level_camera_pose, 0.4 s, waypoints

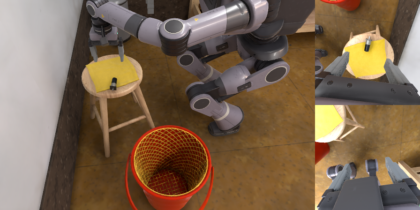R -38 509 1049, 0 100 0, -11 0 99, 94. L -195 560 721, 0 100 0, -100 0 -3, 94. Camera 1169, 0 76 64, 100 0 0
R491627512500600500489500599094 L451640430500600500400500497094

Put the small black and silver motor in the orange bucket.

R491636512 L451649430
